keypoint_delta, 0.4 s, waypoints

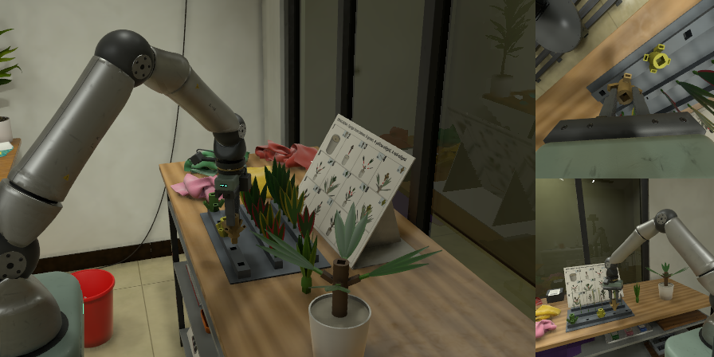R -94 589 1243, 0 100 0, 24 0 97, 26. Base. Camera 703, -1 37 93, 100 2 0

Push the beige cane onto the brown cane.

R565423380501500527495500473 B500500500
